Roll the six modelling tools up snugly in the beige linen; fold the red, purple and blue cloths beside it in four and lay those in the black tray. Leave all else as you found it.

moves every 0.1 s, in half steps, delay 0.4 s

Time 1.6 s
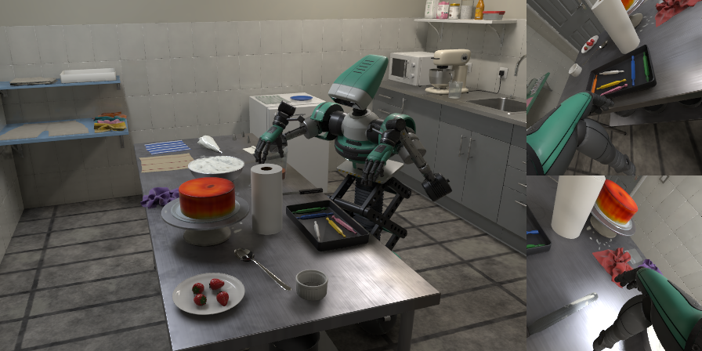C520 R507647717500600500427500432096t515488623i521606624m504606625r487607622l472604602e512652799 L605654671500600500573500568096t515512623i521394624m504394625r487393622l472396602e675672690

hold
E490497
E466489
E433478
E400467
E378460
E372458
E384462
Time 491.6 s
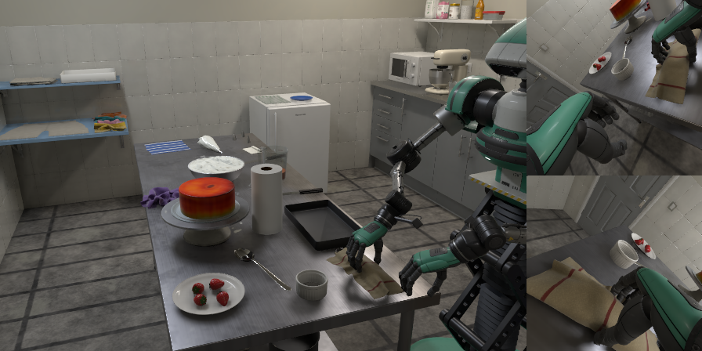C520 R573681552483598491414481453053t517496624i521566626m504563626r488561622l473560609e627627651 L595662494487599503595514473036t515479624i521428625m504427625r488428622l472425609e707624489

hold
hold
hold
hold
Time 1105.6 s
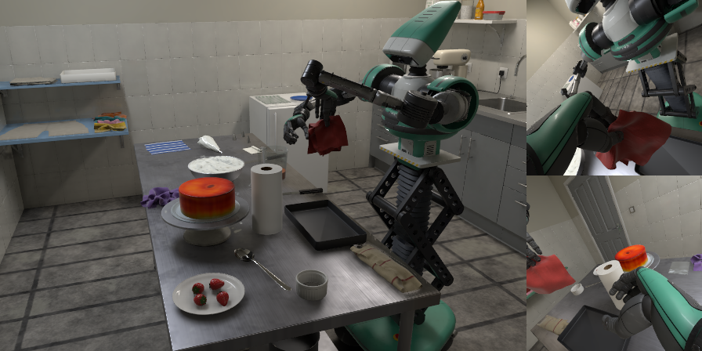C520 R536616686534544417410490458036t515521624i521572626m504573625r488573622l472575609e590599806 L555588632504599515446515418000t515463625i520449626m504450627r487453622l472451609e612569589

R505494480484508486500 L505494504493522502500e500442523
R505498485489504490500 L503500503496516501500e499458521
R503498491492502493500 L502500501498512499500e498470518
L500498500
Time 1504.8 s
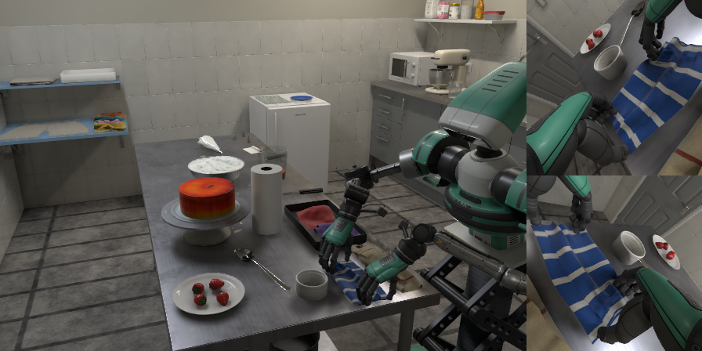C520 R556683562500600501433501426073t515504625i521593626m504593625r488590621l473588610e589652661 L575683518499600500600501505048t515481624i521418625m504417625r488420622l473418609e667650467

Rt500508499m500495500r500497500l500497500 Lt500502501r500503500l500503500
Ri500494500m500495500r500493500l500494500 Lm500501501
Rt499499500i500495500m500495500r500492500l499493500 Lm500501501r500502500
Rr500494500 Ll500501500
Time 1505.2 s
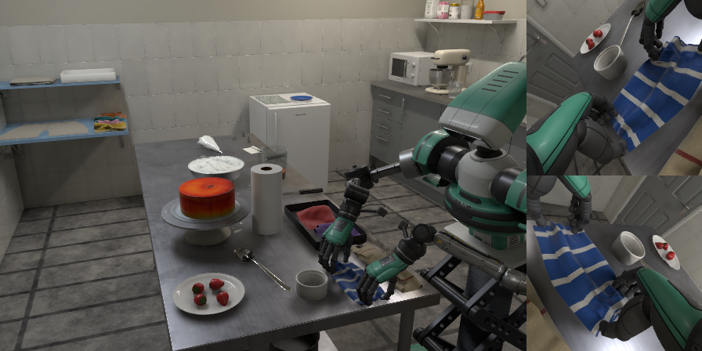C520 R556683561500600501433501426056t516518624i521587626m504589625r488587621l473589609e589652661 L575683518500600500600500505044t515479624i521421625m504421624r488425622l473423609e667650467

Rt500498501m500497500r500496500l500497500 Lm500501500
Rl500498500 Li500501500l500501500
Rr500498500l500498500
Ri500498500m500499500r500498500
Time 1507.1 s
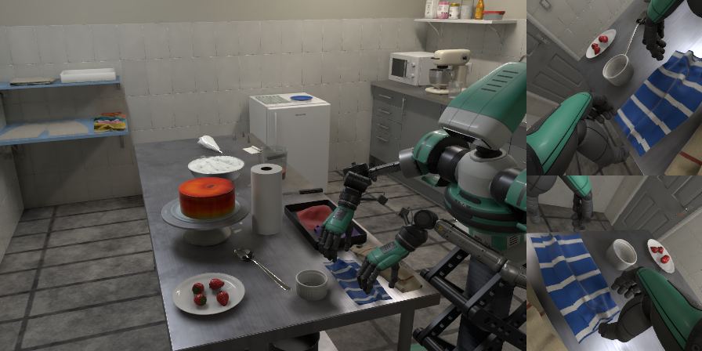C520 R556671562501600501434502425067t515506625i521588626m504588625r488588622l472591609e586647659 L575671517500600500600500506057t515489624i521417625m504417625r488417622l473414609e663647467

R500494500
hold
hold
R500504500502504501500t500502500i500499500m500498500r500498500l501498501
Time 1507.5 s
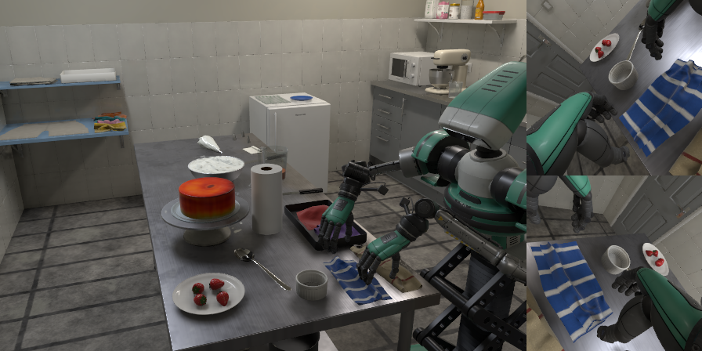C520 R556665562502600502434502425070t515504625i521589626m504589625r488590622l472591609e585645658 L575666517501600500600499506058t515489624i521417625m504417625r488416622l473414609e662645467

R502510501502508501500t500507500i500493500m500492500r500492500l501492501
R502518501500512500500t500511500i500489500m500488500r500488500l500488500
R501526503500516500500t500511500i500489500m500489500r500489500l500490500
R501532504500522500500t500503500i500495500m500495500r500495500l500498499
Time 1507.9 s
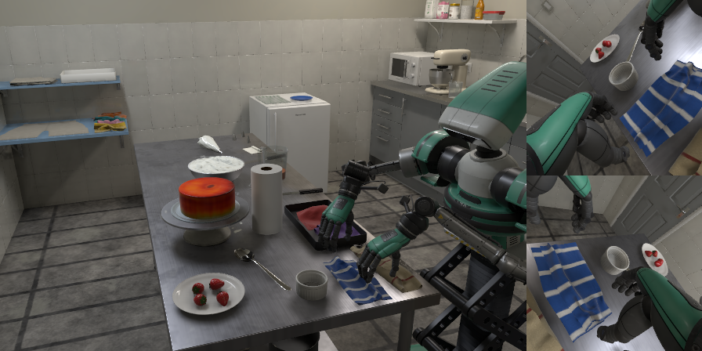C520 R556666562501600502432503426068t515505625i521588626m504588625r488588622l472590609e585645658 L575665517501600500600499506058t515489624i521417625m504417625r488416622l473414609e662645467

R501536504499524502500t500503500i500497500m500497500r500497500l500499500
R501536503499522502500t500499500i500499500m500499500r500499500
R502534501500518500500t500504499i500496499m500498499
R502528501500512500500t500502500i500499500m500499500
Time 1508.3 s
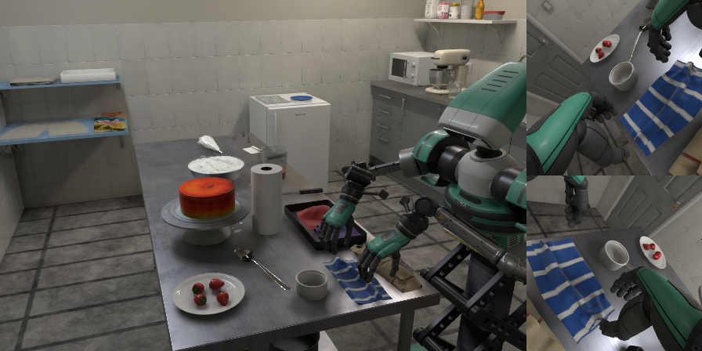C520 R556671562502600502423503436047t515515625i521577626m504577625r488577622l473579609e586648658 L575665517501600500600499506058t515489624i521417625m504417625r488416622l473414609e662645467

R502522501t500504500i500498500m500499500
R502520501500502500500t500501500i500501500m500500501e501500503
R500518500
R498514499
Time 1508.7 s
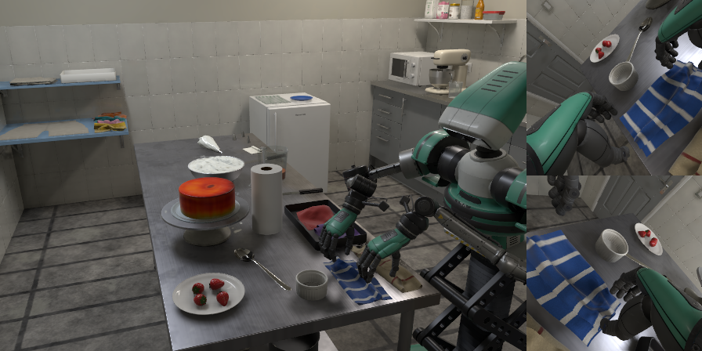C520 R557677562501600501417502445042t515518624i521574625m504575625r488576622l473578609e587651658 L575665517501600500600499506058t515489624i521417625m504417625r488416622l473414609e662645467

R500512500
R500508500
hold
R500502500
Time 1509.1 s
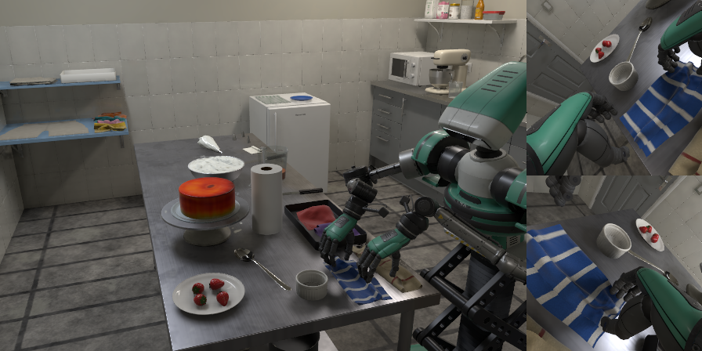C520 R556681562501600501416502445041t515519624i521575625m504575626r488576622l473578609e588651658 L575665517501600500600499506058t515489624i521417625m504417625r488416622l473414609e662645467

hold
R500500500
hold
hold
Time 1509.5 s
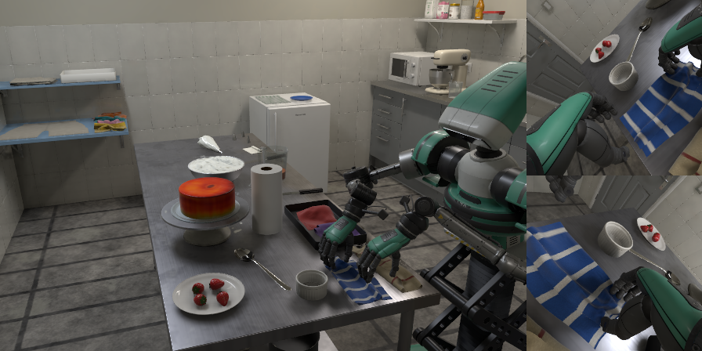C520 R556682562501600501416502445041t515519624i521575625m504575626r488576622l473578609e588652658 L575665517501600500600499506058t515489624i521417625m504417625r488416622l473414609e662645467

R500500500
R500502500
R502504501
hold
R500504500
Rm500501499
hold
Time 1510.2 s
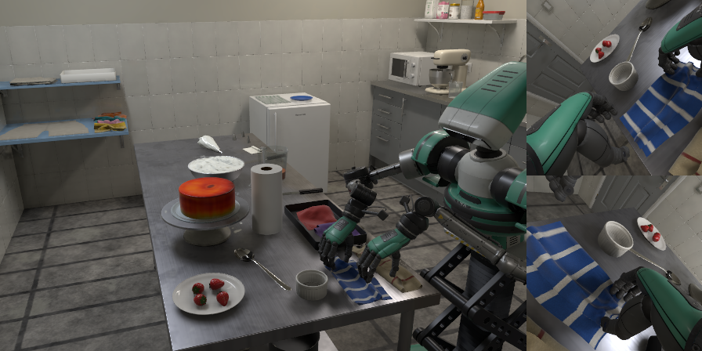C520 R556683562501600501416502445041t515519624i521575625m504575626r488576622l473578609e588652658 L575665517501600500600499506058t515489624i521417625m504417625r488416622l473414609e662645467

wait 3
R501502503t500493500i500507500m500506500r500506500l500505500
R503502503t500485500i500515500m500512501r500511500l500511500
R505502504i500516500m500513501r500511500
R507502505t500493500i500513500m500510501
R507502505t500499500i500507500m500507500r500502500l500501500
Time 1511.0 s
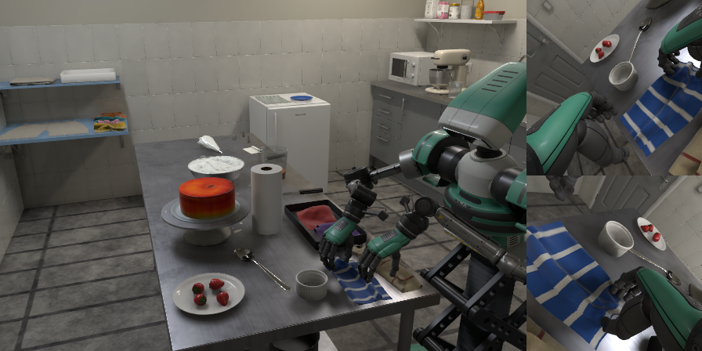C520 R556683562501600501416502445044t515517624i521576625m504577625r488577622l472579609e588652659 L575665517501600500600499506058t515489624i521417625m504417625r488416622l473414609e662645467

R505504504t500501500
R503502503t500501500i500499500m500502500
Ri500495500
Ri500494500m500499501
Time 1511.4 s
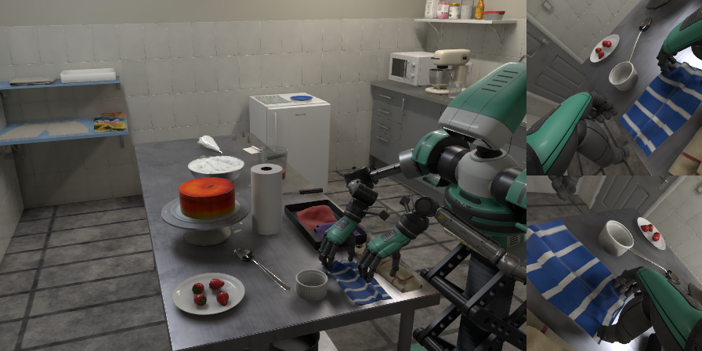C520 R558683563501600501416501445071t515505624i521593625m504590625r488588622l472589609e588652659 L575665517501600500600499506058t515489624i521417625m504417625r488416622l473414609e662645467

Rm500498501
Rm500497500
R502504501m500497500
Rm500497500
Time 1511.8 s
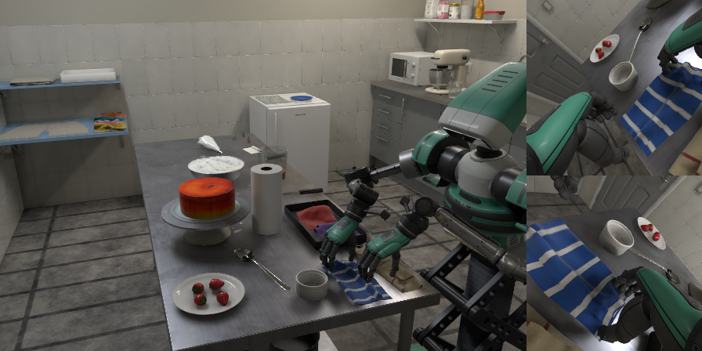C520 R558683563501600501416502445069t515506624i521589625m504591625r488588622l472589609e589652660 L575665517501600500600499506058t515489624i521417625m504417625r488416622l473414609e662645467

hold
Rm500497501
R499500502 Lt500505500i500495500m500495500r500495500l500495499
R499498502 Lt500506500i500494500m500494500r500494500l500494499
R500492500
R500486500
R502476501 L498498499499500502500
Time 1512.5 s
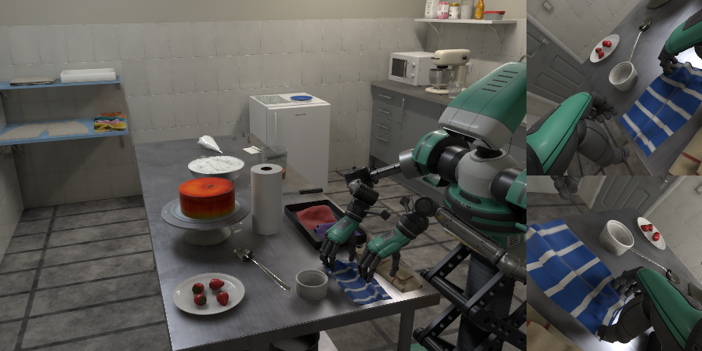C520 R558683563501600501416501445067t515506624i521588625m504588625r488588622l472589609e589652660 L575665517501600500600499506060t515490624i521416625m504416625r488415622l473413609e662645467

R501466504498500499500m500501499 L496498501499498504500
R499456508496498501500 L489500500499496508500
R498446512496498501500 L482500504498492512500
R501436515494500500500 L475500506498490516500
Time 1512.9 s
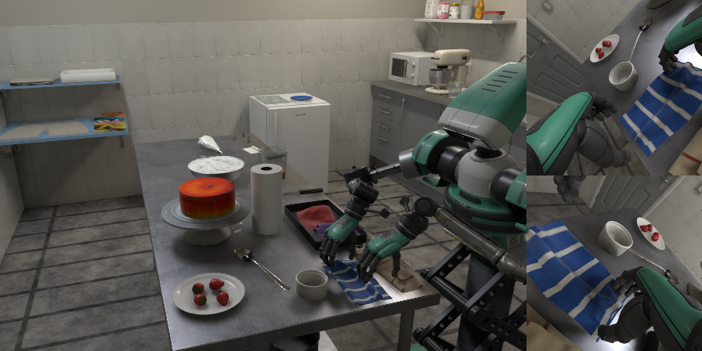C520 R558680564501600501416502445066t515506624i521588625m504586626r488588622l472589609e588651660 L575665517500600500600500506069t515495624i521411625m504411625r488411622l472408608e662645467

R501428520492500497500 L469500508497488520500
R501424526492498497500 L466502507496486522500
R501422528492498499500e499468525 L466504507496486522500
R504424531490500498500 L470508506497488520500
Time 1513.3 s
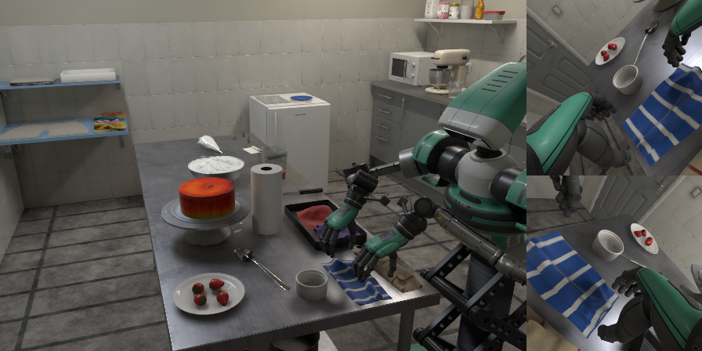C520 R558669566501600498417500445066t515506624i521588625m504587625r488588622l472589609e587648661 L571665518492600499599508511069t515495624i521411625m504411625r488410622l472408608e661646468

R509430535489500496500 L478512509496490518500e493510508
R512436543489500496500 L485518512496490516500
R515440552487500495500 L491522512498492512500
R517444557488500493500 L495526513498494510500
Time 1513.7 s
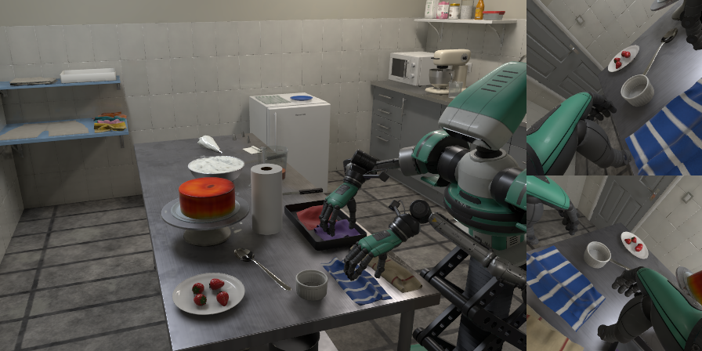C520 R558653571502600491417497444066t515506624i521588625m504587625r488588622l472589609e587642666 L563666519478597495595523520069t515495624i521411625m504411625r488410622l472408608e658650471

R522448557486500493500 L497524514497494509500
R520448556486500493500 L499526515496494511500
R519448558486500493500 L500526513496494511500
R516452555488500493500 L500524511497494509500
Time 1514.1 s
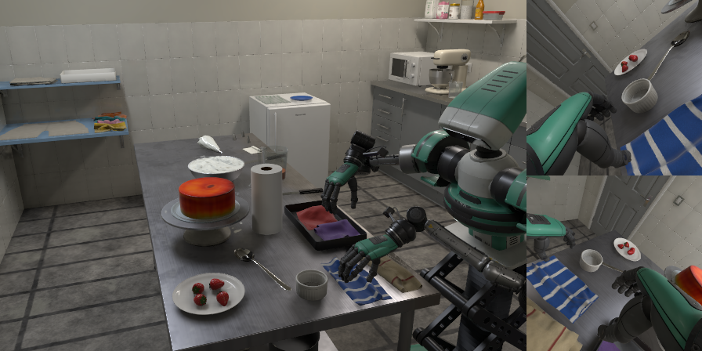C520 R562641581506598482417495445066t515506624i521588625m504587625r488588622l472589609e592638676 L560670521469595492591532525069t515495624i521411625m504411625r488410622l472408608e658653472

R515458548489500494500 L500520511497494508500
R512466536491500495500 L499518508498496506500
R508476524493500495500 L499512504501498504500
R505486515 L497506501
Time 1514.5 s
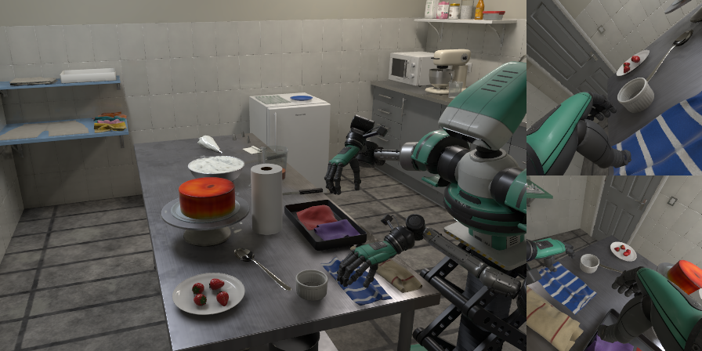C520 R566630593510596472416493446066t515506624i521588625m504587625r488588622l472589609e601632688 L560675524463592488587539528069t515495624i521411625m504411625r488410622l472408608e658657475

L499502502499498502500
hold
L500500500500500500500
hold
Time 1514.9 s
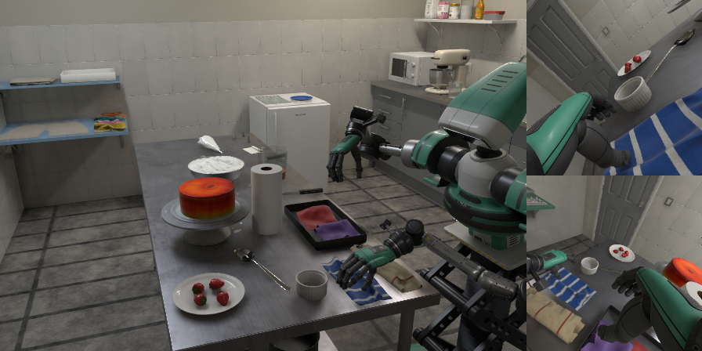C520 R568625598512594467416492446066t515506624i521588625m504587625r488588622l472589609e607629694 L560678525460591487586542530069t515495624i521411625m504411625r488410622l472408608e658659476

hold
hold
L502500501
hold
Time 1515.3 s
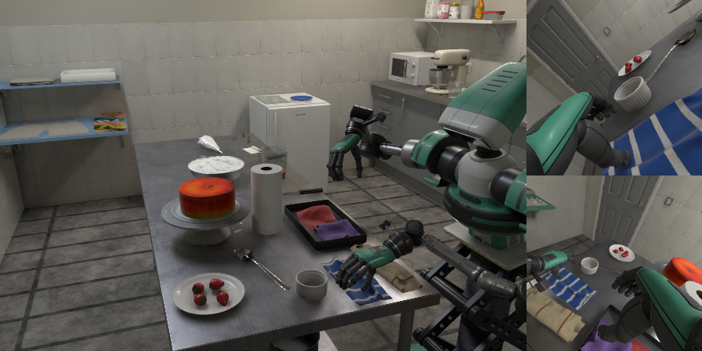C520 R568625598513594468416492446066t515506624i521588625m504587625r488588622l472589609e607629694 L559678525460590486585543530069t515495624i521411625m504411625r488410622l472408608e658659476

L500502500
L500502500
L500504500
hold
L500502500
L501502496t500501500
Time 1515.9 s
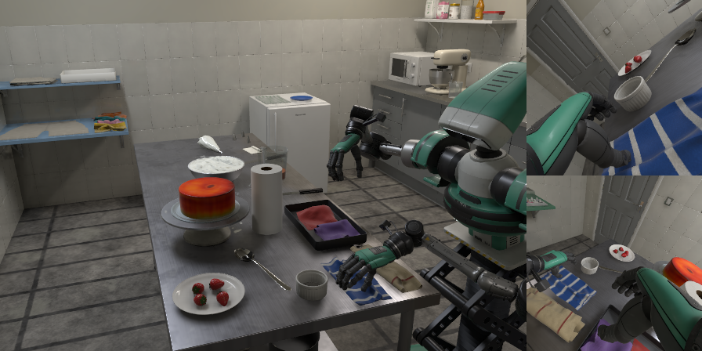C520 R568625598512594468416492446066t515506624i521588625m504587625r488588622l472589609e607629694 L559679525460590486585543530069t515495624i521411625m504411625r488410622l472408608e658659476

L504502489
L506502483
L508502479
L508502479
L508502479t499502500
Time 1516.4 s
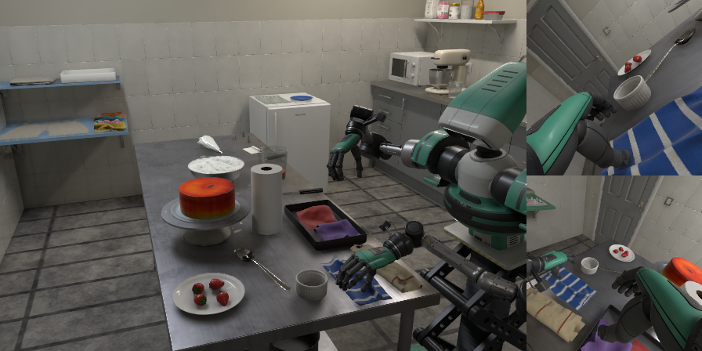C520 R568625598512594468416492446066t515506624i521588625m504587625r488588622l472589609e607629694 L560679524460590486585543530069t515495624i521411625m504411625r488410622l472408608e659659476

L508500479t499503500
L506500479
L506502479
L508502479
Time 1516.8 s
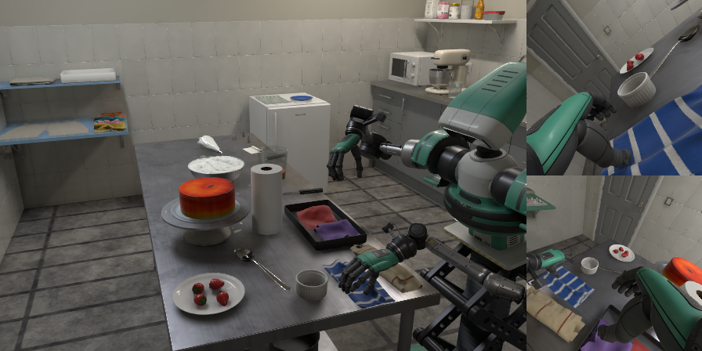C520 R568625598512594468416492446066t515506624i521588625m504587625r488588622l472589609e607629694 L561679520460591486585542530068t516494624i521411625m504411625r488410622l472408608e662658473

L508502479
L508502479t499502500
L506502479
L506502479
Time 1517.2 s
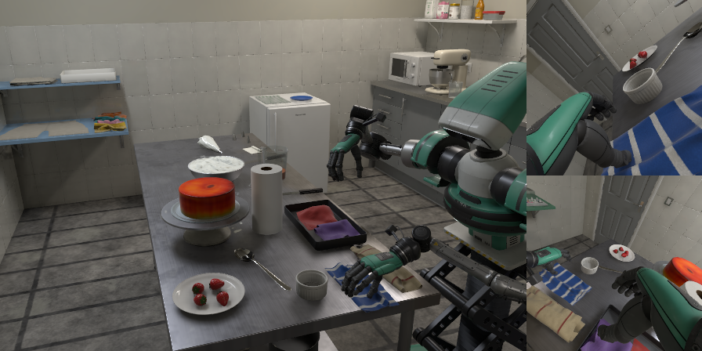C520 R568625598512594468416492446066t515506624i521588625m504587625r488588622l472589609e607629694 L563679516460591486585543530070t515495625i521411625m504411625r488410622l472408608e666657471

L508502479
L508500479
L505500485
Lt499502499
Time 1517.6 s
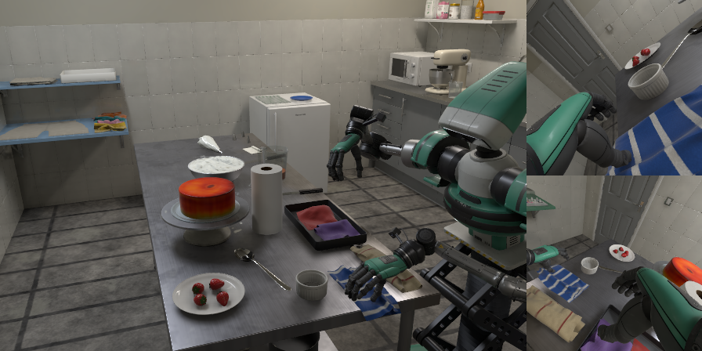C520 R568625598512594468416492446066t515506624i521588625m504587625r488588622l472589609e607629694 L564679512460591486585542530070t515496625i521411625m504411625r488410622l472408608e669655469

L501502498
hold
hold
hold
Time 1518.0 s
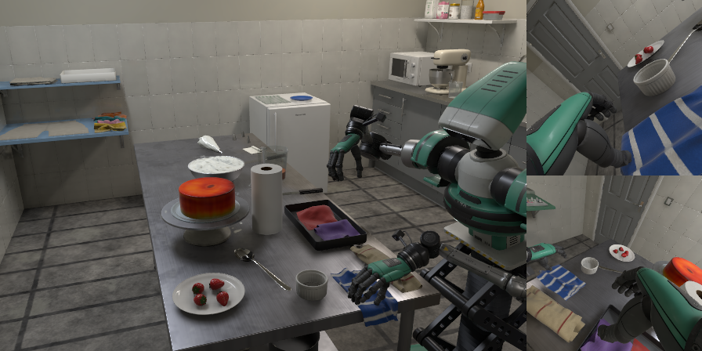C520 R568625598512594468416492446066t515506624i521588625m504587625r488588622l472589609e607629694 L565679509460591486585542530070t515496625i521411625m504411625r488410622l472408608e672654468

hold
Lt499501500
hold
Lt499501501
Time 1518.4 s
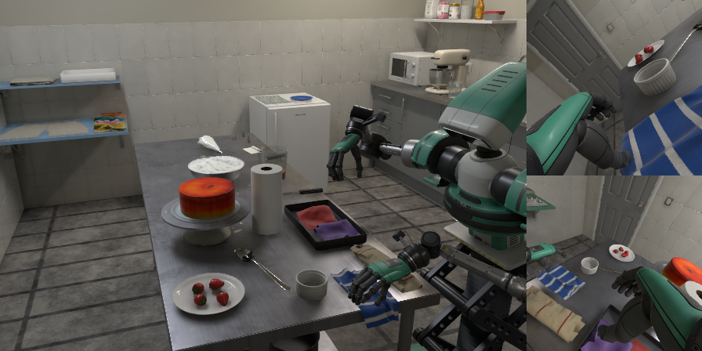C520 R568625598512594468416492446066t515506624i521588625m504587625r488588622l472589609e607629694 L565679509460591486585542530070t515496624i521411625m504411625r488410622l472408608e672654468

hold
hold
hold
hold
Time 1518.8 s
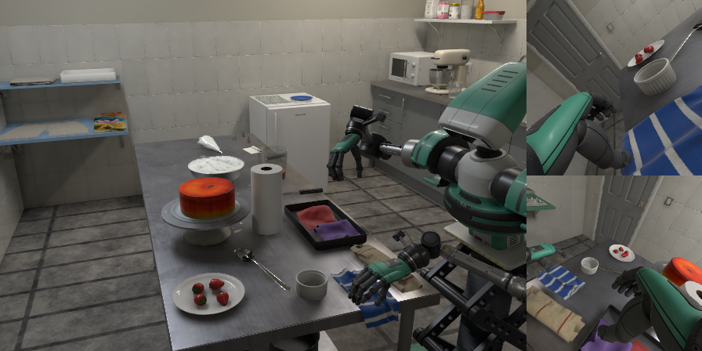C520 R568625598512594468416492446066t515506624i521588625m504587625r488588622l472589609e607629694 L565679509460591486585542530070t515496624i521411625m504411625r488410622l472408608e672654468

hold
hold
Lt500501499
hold
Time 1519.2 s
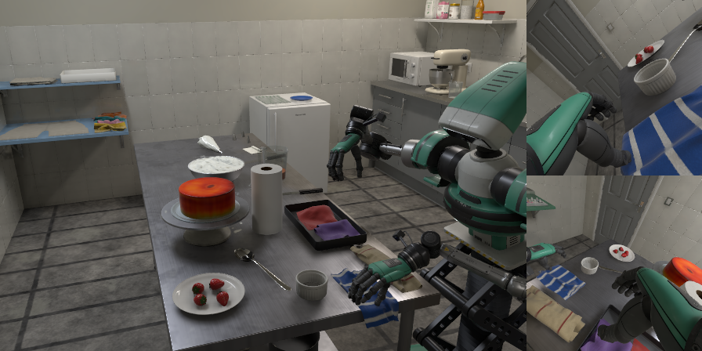C520 R568625598512594468416492446066t515506624i521588625m504587625r488588622l472589609e607629694 L565679509460591486585542530070t515496625i521411625m504411625r488410622l472408608e672654468

hold
hold
L501496498t500503500i500498500m500498500r500498500l500499500
L501490498t500509500i500493500m500493500r500493500l500494498
L501482498t500516499i500488500m500487500r500488500l500492497
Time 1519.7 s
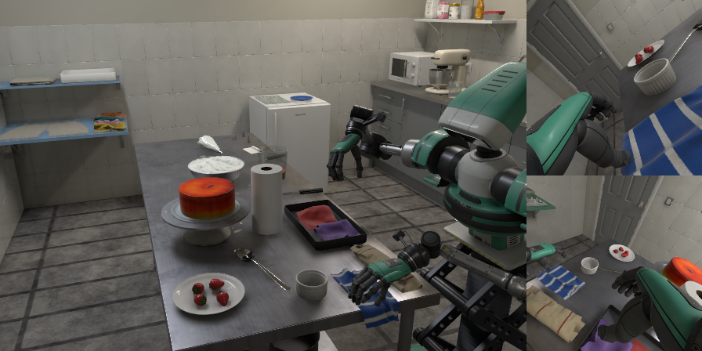C520 R568625598512594468416492446066t515506624i521588625m504587625r488588622l472589609e607629694 L565679509460591486585542530070t515496624i521411625m504411625r488410622l472408608e672654468

R500498500 L501476498t500512499i500488499m500487500r500487500l500492496
L501472496501500498500l500493497
L502468494501498496500m500497500
L505470493502492494500i500499500l499496498
L506474489505486491500t500499500
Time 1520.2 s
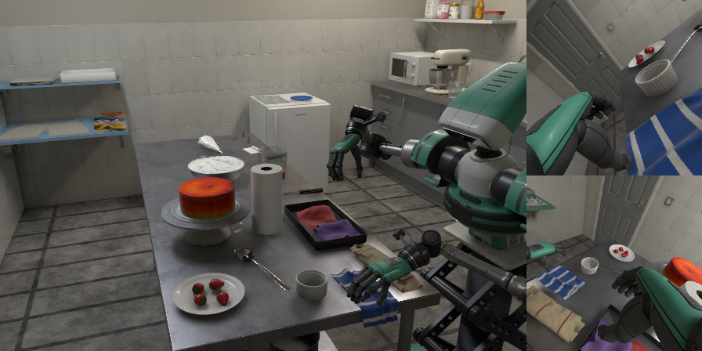C520 R568625598512594468416493446066t515506624i521588625m504587625r488588622l472589609e607629694 L565677508460591486585543530093t515508624i521401625m504401625r487401622l472402606e672653467

L507478486509480486500
L509484482512478483500
L511486481513476481500
L512488479513474481500e473488505
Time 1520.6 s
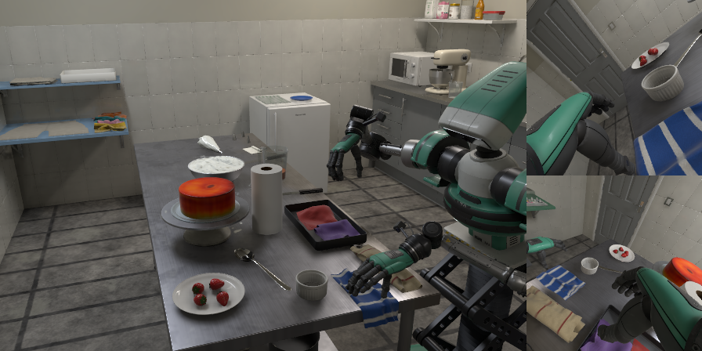C520 R568624598512594468416492446066t515506624i521588625m504587625r488588622l472589609e607629694 L566671507463592486585539534096t515511623i521396624m504396625r487395622l472397603e669651467

L511488481513472481500
L511488483513472481500
L511488483514474479500
L509488482514474479500
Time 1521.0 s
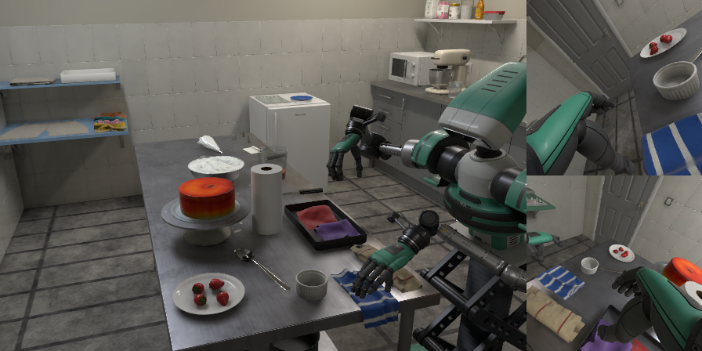C520 R568624598512594468416492446066t515506624i521588625m504587625r488588622l472589609e607629694 L569667503478597490581523553096t515510623i521396625m504396625r487395622l472397603e664650468

L509488480515474482500
L511488481515474482500
L511492481517474483500e484482503
L511496483518474485500e491474495
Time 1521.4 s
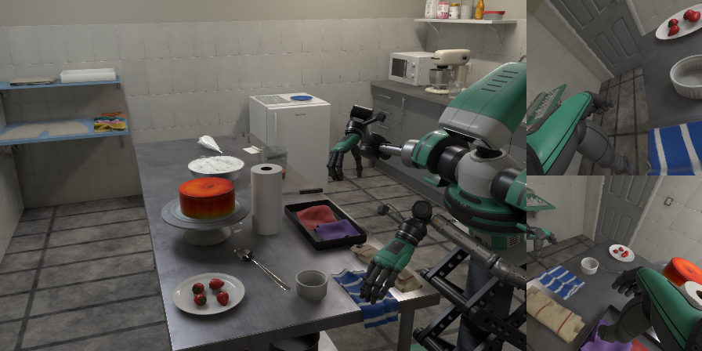C520 R568624598512594468416492446066t515506624i521588625m504587625r488588622l472589609e607629694 L572665499492600497573508568096t515510623i521396625m504396625r487395622l472397603e658649470

L511498483519476488500e500474489
L511502483522476491500e504480489
L511502483524476492500e510480489
L511502483524476492500e513480488
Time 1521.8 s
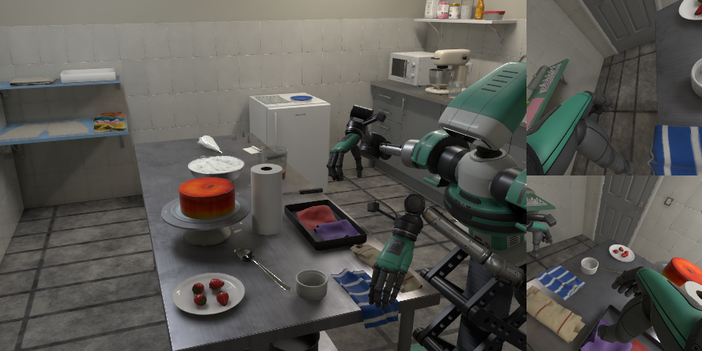C520 R568624598512594468416492446066t515506624i521588625m504587625r488588622l472589609e607628694 L574664496504600508559491581096t515510623i521396625m504396625r487395622l472397603e655645471

L512502485524476494500e513480488
L512504485525476494500e516482486
L510504484525476494500e517482487
L510502484524476492500e517480487
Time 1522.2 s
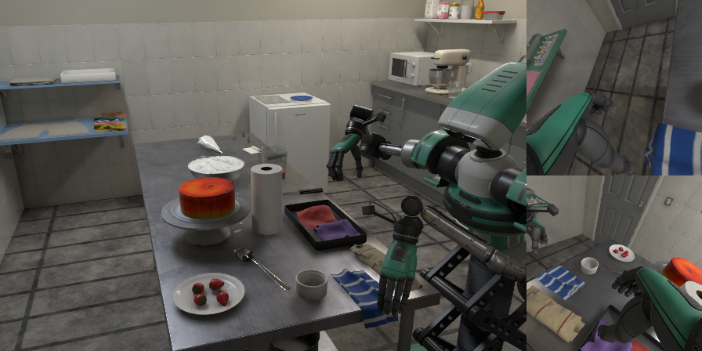C520 R568624598513594468416492446066t515506624i521588625m504587625r488588622l472589609e607628694 L576664493508596526542474587096t515510623i521396625m504396625r487395622l472397603e656641468

L512502485524476492500e517482489
L512504483525476494500e517486489
L510504484525476494500e518494492
L512506483524476492500
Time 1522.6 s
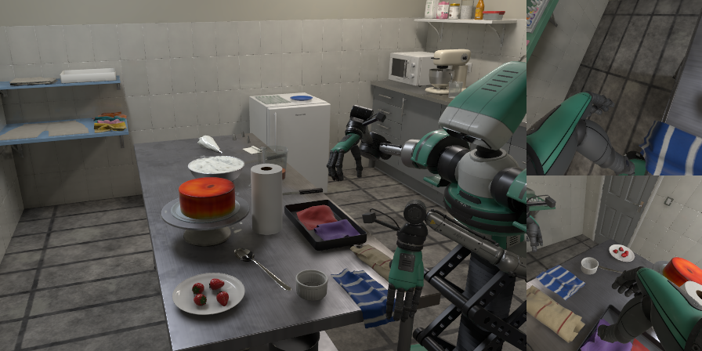C520 R568624598513594468416492446066t515506624i521588625m504587625r488588622l472589609e607628694 L579665491506590544525456586096t515510623i521396625m504396625r487395622l472397603e660637466

L511504487525476494500
L510508491525478496500
L508508496526478499500
L506508502528480499500
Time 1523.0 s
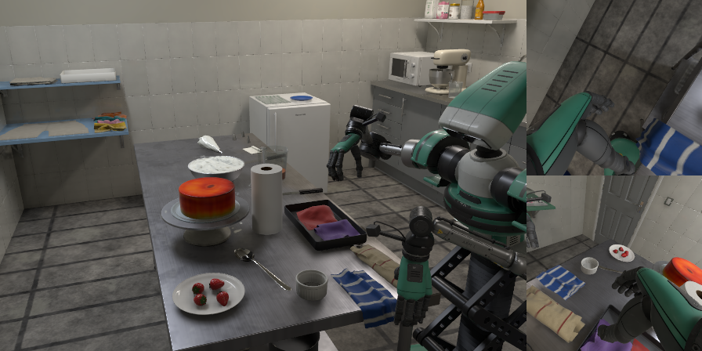C520 R568624598512594468416492446066t515506624i521588625m504587625r488588622l472589609e607628694 L581665488501580560508440580096t515510623i521396625m504396625r487395622l472397603e663636464

L504510508531482503500
L502512513530482506500
L502512513530482506500
L502512511530482506500
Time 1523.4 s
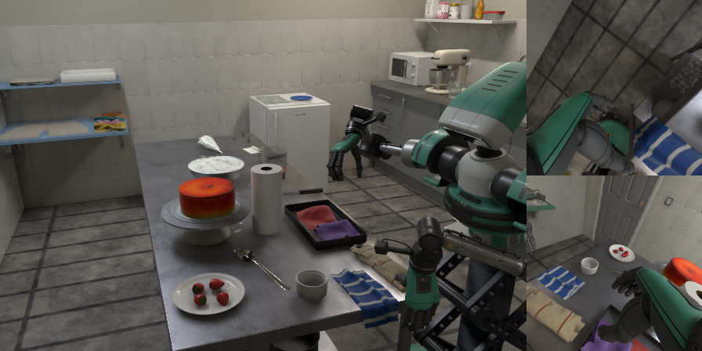C520 R568624598513594468416492446066t515506624i521588625m504587625r488588622l472589609e607628694 L582666488490565575493424565096t515510623i521396625m504396625r487395622l472397603e668638463

L502512511528484506500
L502510511522486504500
L504506508516490504500
L502504505509494503500
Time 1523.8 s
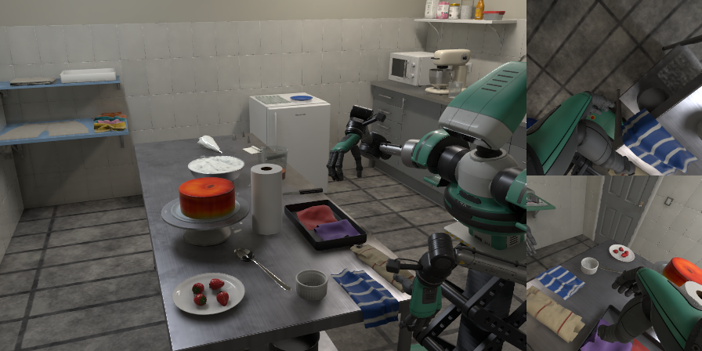C520 R568624598513594468416492446066t515506624i521588625m504587625r488588622l472589609e607628694 L582668490479549584489413548096t515510623i521396625m504396625r487395622l472397603e674641462

L501502503506498502500
hold
hold
hold
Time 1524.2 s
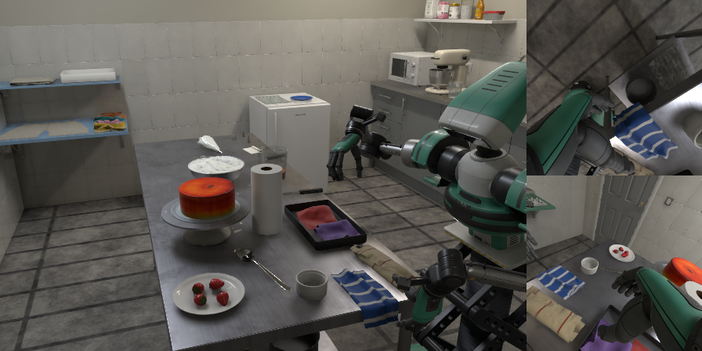C520 R568624598513594468416493446066t515506624i521588625m504587625r488588622l472589609e607628694 L582669492470536588489407534096t515510623i521396625m504396625r487395622l472397603e679643462

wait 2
R500506500e498506499 L499508502e497516503
R498522499e492526497 L499524502501500498500e492540504
R496540499501500498500e487548495 L497542501e491560501
R494554498e489558496 L498554499501500498500e494568498
